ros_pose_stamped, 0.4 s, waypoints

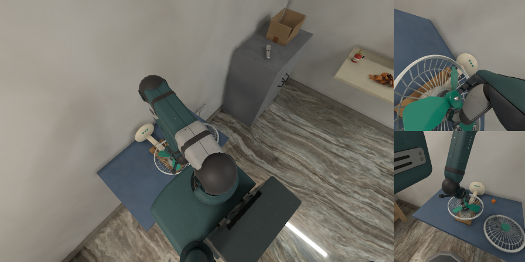R 382 -35 131, 5 -23 -97, 98 18 1, 28, tips 14 17 124, 15 76 126, 6 43 74. Base. Camera -10 129 1097, 38 -34 -86, -66 -75 0
pose: {position: {x: 0.3824, y: -0.0350, z: 0.1311}, orientation: {x: 0.636, y: 0.763, z: -0.071, w: 0.094}}
gripper: {position: 0.0276}
thumb: {thumb_x: 0.0145, thumb_y: 0.0172, thumb_z: 0.1243}
index: {index_x: 0.0148, index_y: 0.0764, index_z: 0.1257}
middle: {middle_x: 0.0064, middle_y: 0.0432, middle_z: 0.0736}
base: {forward: 0.0000, left: 0.0000, turn_left: 0.000}

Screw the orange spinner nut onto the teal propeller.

pose: {position: {x: 0.3845, y: -0.0360, z: 0.1481}, orientation: {x: 0.632, y: 0.766, z: -0.071, w: 0.095}}
gripper: {position: 0.0277}
thumb: {thumb_x: 0.0146, thumb_y: 0.0165, thumb_z: 0.1244}
index: {index_x: 0.0146, index_y: 0.0768, index_z: 0.1257}
middle: {middle_x: 0.0064, middle_y: 0.0432, middle_z: 0.0739}
base: {forward: 0.0002, left: 0.0000, turn_left: 0.000}
